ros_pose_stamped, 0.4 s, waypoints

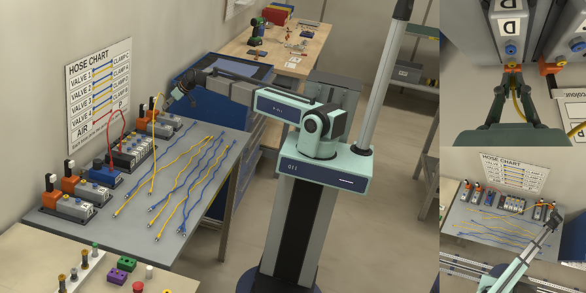R -256 -769 107, 0 -59 -80, 100 0 0, 11. Base. Camera 1712 34 1020, -86 -22 -46, -30 94 12
pose: {position: {x: -0.2556, y: -0.7689, z: 0.1074}, orientation: {x: 0.671, y: 0.672, z: -0.220, w: 0.222}}
gripper: {position: 0.0110}
base: {forward: 0.0000, left: 0.0000, turn_left: 0.000}

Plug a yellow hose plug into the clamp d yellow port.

pose: {position: {x: -0.2556, y: -0.7689, z: 0.1034}, orientation: {x: 0.671, y: 0.675, z: -0.217, w: 0.218}}
gripper: {position: 0.0002}
base: {forward: -0.0002, left: 0.0000, turn_left: 0.000}
